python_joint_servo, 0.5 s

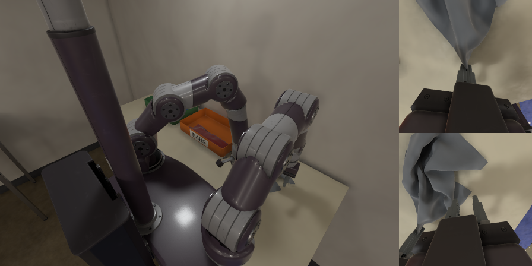R joints -5 42 28 81 -1 29 -8, 487 -156 59, -1 0 -100, 23 -97 0, 34. L joints -33 42 19 104 -1 14 -7, 366 -7 47, 0 1 -100, -65 -76 0, 2. Torso joints 801. Base. Camera -124 -299 760, 53 57 -62, 72 -69 -3
right.servo_j([-0.081, 0.733, 0.489, 1.418, -0.009, 0.505, -0.140])
right.gripper.move(0.034)
left.servo_j([-0.572, 0.742, 0.338, 1.819, -0.012, 0.247, -0.124])
left.gripper.move(0.002)
torso.move(0.801)
base.move(0.000, 0.000, 0.000)

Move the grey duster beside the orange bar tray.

right.servo_j([-0.082, 0.806, 0.503, 1.374, 0.004, 0.456, -0.150])
right.gripper.move(0.037)
left.servo_j([-0.572, 0.741, 0.338, 1.819, -0.012, 0.247, -0.125])
left.gripper.move(0.000)
